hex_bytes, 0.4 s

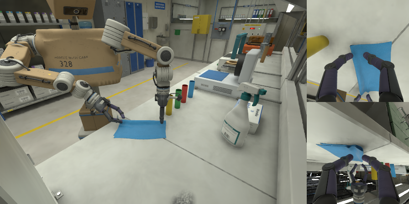R -168 426 581, 74 66 -8, 11 0 99, 21, tips 0 -20 146, 0 18 146. L 41 421 573, 0 100 1, -11 1 -99, 25, tips 0 22 146, 0 -20 147. Camera 460, 0 49 87, 100 1 0

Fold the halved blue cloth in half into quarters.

7948366D88008008009AC8007487FE8008BB7F87F88286A080080080099A80088E8008007647FE
